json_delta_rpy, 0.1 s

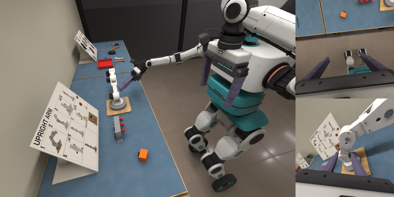R 645 -315 119, 84 39 -38, -2 -67 -74, 52. L 342 171 342, 0 0 -100, 0 -100 0, 128. Base. Camera 690 511 654, -21 -76 -62, -96 29 -3

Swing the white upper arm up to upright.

{"right": {"position": {"x": 6.2, "y": 0.5, "z": -0.2}}}
